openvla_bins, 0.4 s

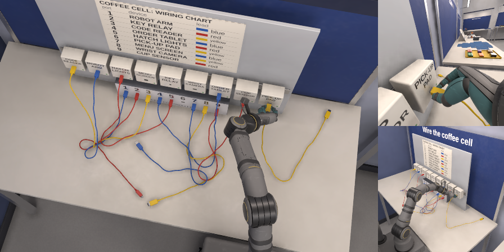R 287 -66 1709, 16 -46 87, 97 23 -5, 4, tips 12 27 104, 13 50 105, 6 38 53. Base. Camera 1755, 0 -37 -93

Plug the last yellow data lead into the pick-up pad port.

129 127 128 128 126 126 0 128 129 127 128 127 127 128 128 128 128 128 128
